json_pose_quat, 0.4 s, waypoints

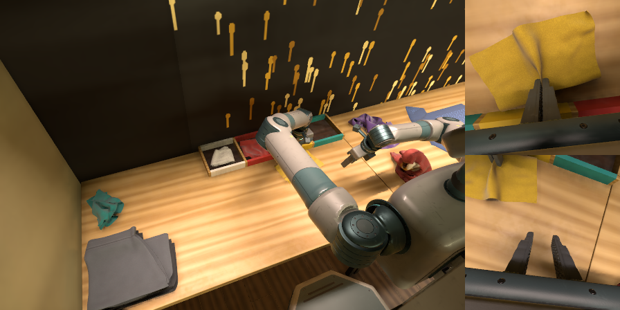R 499 -173 106, 34 0 -94, 12 -99 5, 36. L 672 -12 21, -4 0 -100, 3 100 0, 3. Base. Camera -116 633 1097, 63 -25 -73, -37 -93 -1
{"right": {"position": [0.499, -0.173, 0.106], "rotation": [0.013, 0.982, 0.065, 0.175], "gripper": 0.036}, "left": {"position": [0.672, -0.012, 0.021], "rotation": [0.021, -0.017, -1.000, 0.001], "gripper": 0.003}, "base": [0.000, 0.000, 0.000]}

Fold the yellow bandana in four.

{"left": {"position": [0.676, -0.012, 0.020], "rotation": [0.020, -0.017, -1.000, 0.002], "gripper": 0.000}}
